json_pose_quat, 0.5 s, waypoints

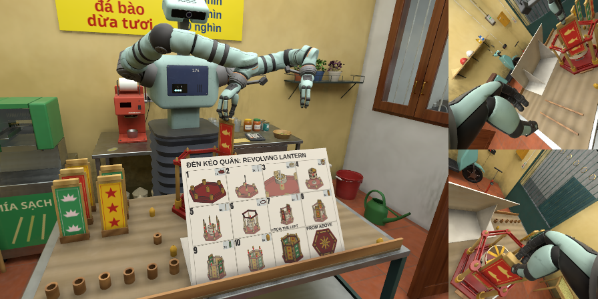R 437 37 321, 2 -3 -100, 40 -92 4, 7, tips 13 29 105, 18 48 105, 4 49 105. L 410 367 350, 0 0 -100, -87 50 0, 29, tips 12 -19 104, 17 -60 106, 3 -60 105. Base. Camera 1237 -321 510, -87 38 -33, 39 92 3
{"right": {"position": [0.437, 0.037, 0.321], "rotation": [0.017, 0.979, 0.204, 0.007], "gripper": 0.007, "thumb": [0.013, 0.029, 0.105], "index": [0.018, 0.048, 0.105], "middle": [0.004, 0.049, 0.105]}, "left": {"position": [0.410, 0.367, 0.350], "rotation": [0.001, -0.501, 0.866, -0.001], "gripper": 0.029, "thumb": [0.012, -0.019, 0.104], "index": [0.017, -0.060, 0.106], "middle": [0.003, -0.060, 0.105]}, "base": [0.000, 0.000, 0.000]}

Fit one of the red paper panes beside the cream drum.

{"right": {"position": [0.439, 0.037, 0.308], "gripper": 0.000, "thumb": [0.014, 0.041, 0.101], "index": [0.018, 0.041, 0.102], "middle": [0.004, 0.045, 0.103]}, "left": {"rotation": [0.000, -0.501, 0.866, -0.001], "thumb": [0.012, -0.018, 0.104]}}
